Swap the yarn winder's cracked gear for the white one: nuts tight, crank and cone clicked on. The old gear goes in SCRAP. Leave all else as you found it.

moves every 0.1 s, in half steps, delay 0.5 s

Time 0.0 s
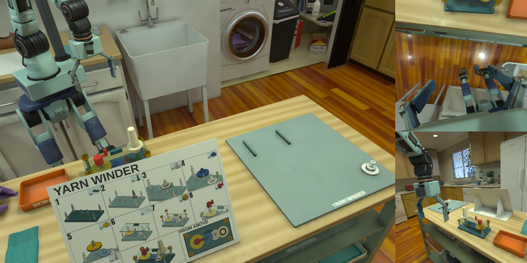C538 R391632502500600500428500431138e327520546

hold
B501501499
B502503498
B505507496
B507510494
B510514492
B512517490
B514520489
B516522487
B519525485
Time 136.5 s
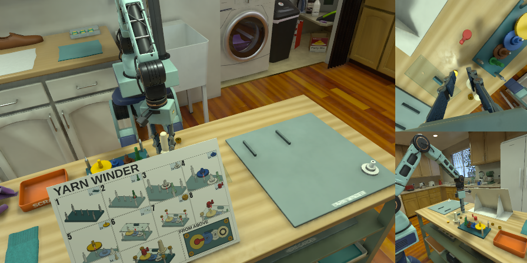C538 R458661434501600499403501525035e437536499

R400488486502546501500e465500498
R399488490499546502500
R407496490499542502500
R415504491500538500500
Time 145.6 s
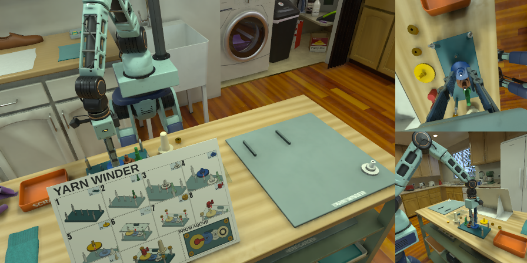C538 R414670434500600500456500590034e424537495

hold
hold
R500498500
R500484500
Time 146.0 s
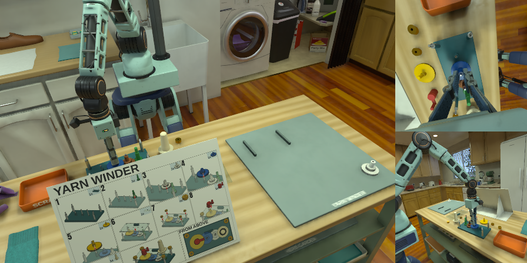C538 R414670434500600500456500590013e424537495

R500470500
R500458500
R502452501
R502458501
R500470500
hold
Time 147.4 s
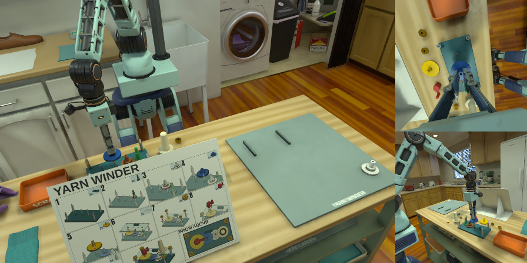C538 R414657434500600500456500590013e424532502

R605498478
R606506480
R601522483
R589550483
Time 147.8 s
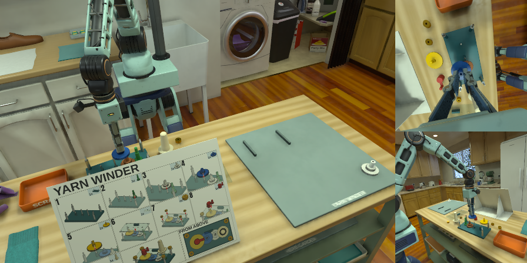C538 R426654431500600500456500590013e427532503

R568572483
R541580489
R516574495
R502554499
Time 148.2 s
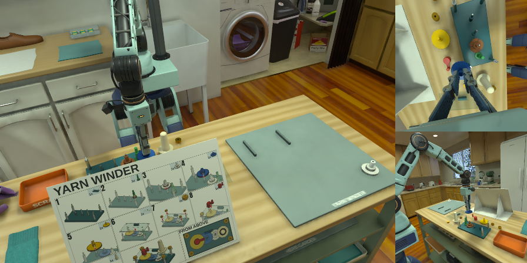C538 R449654427500600500456500590013e437535500

R498534499
R498516499
hold
hold
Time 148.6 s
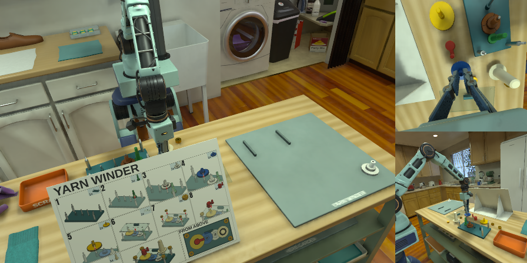C538 R461669424499600500456499590013e445544492

R499498502
R499498502500500500514
R500500500
hold
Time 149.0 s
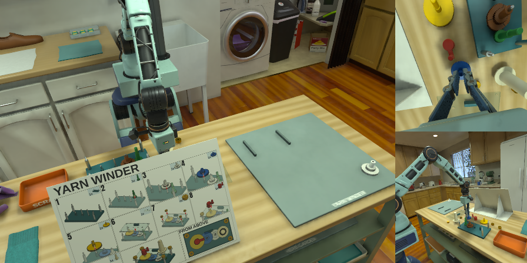C538 R461676423500600500456500590013e446548488

hold
R500496500
R500476500
R496454499500500500507
R479434506
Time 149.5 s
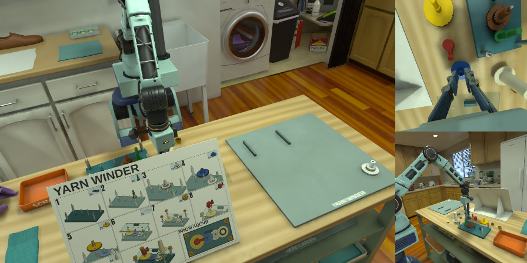C538 R461676424500600500456500590025e446548488

R458422514
R434432526
R415456533
R403478537
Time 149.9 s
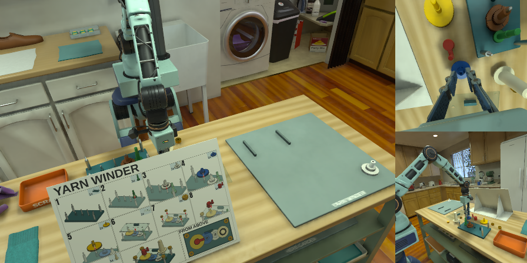C538 R461674424500600500456500590027e446547489

R405494538e453476525
R407506537
R419514532
R446522521
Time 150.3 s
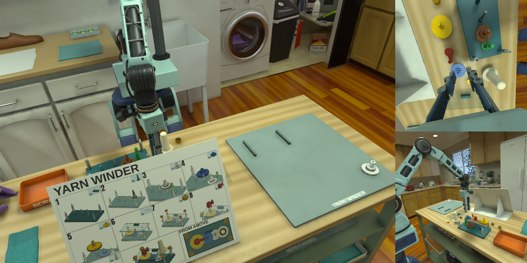C538 R453659427500600499456501590034e440538497

R471528512
R490524505
R498512501
R500504500
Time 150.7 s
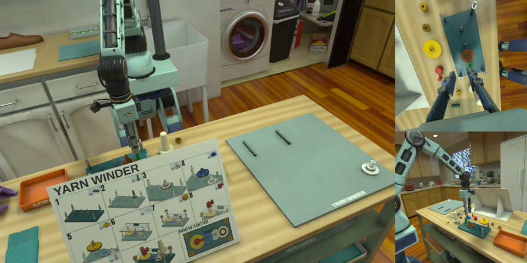C538 R432657435501600499456501590034e430531504

hold
hold
hold
R500512500
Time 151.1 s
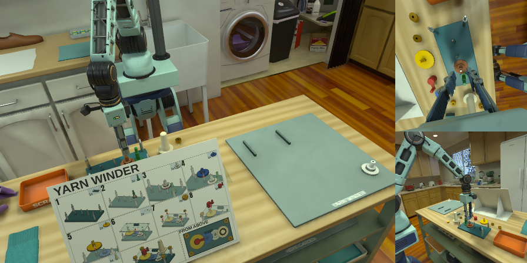C538 R424662438500600500456500590034e427532503

R500526500
R500536500
R500538500
R499530502
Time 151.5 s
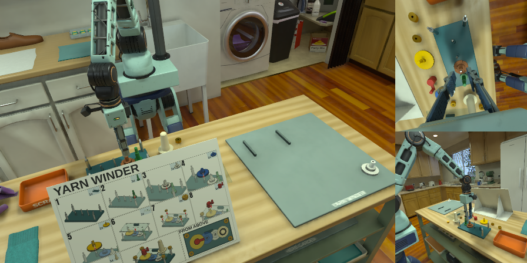C538 R424662438500600500456500590034e427532502

R500518500
R502508501
hold
hold
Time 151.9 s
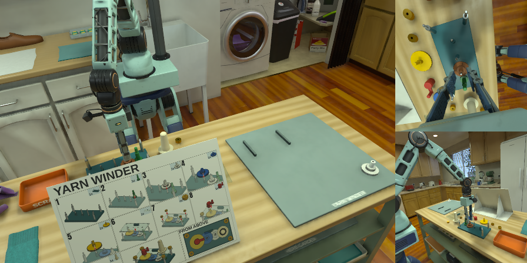C538 R424668438500600500456500590034e428534499

R500500500500500500474
hold
hold
hold
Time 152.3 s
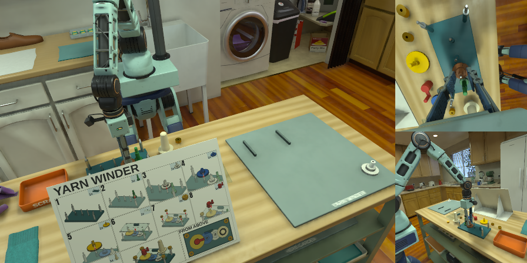C538 R424672438500600500456500590034e428536497

hold
hold
R500496500
R498482499
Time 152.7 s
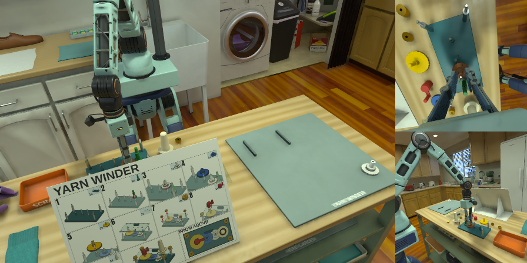C538 R424672438500600500456500590018e428536497

R498464499
R500450500
R500444500
R500452500
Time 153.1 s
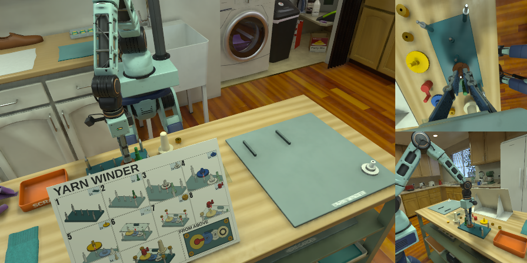C538 R424672438500600500456500590013e428536497

R500468500
R501484498
R500494500
hold
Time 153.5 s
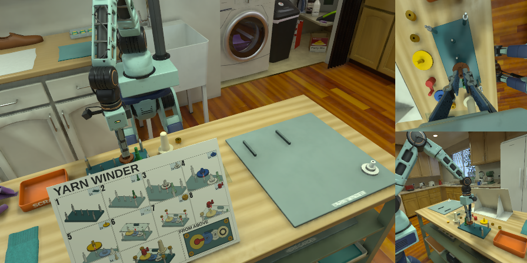C538 R424663438500600500456500590013e428533501

R500500500
R500496500
R498480499
R489464497
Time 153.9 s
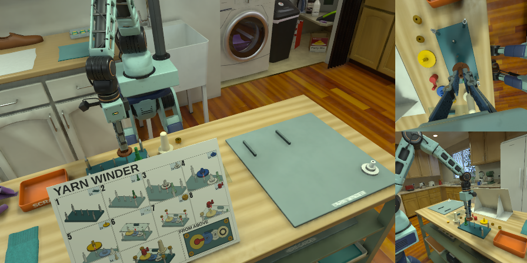C538 R424657438500600500456500590013e428530505

R459468483
R426482469
R410498460
R407508461
R410512464
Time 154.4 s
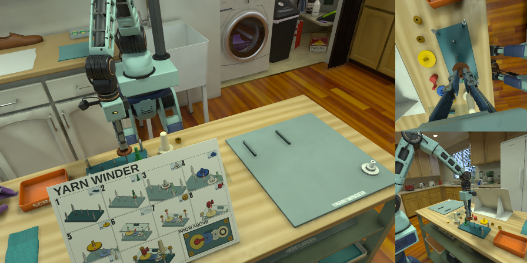C538 R424655438500600500456500590013e427530506

R409514462
R407514461
R409514464
R409514464
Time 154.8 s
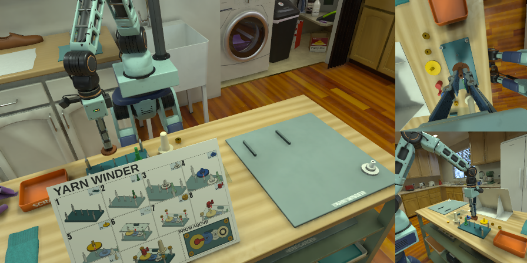C538 R410651432500600500456500590013e423531504

R409514462
R411518463
R417524464
R430530470
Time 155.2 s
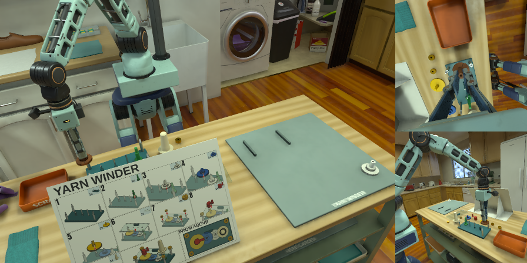C538 R390654424500600501456500590013e415538495

R452530479
R474524488
R491518495
hold
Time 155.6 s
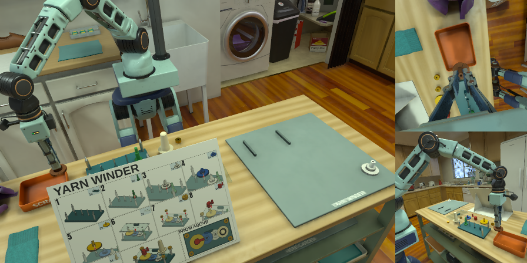C538 R370657416501600501456500590013e405548486

hold
hold
R500500500
R500502500
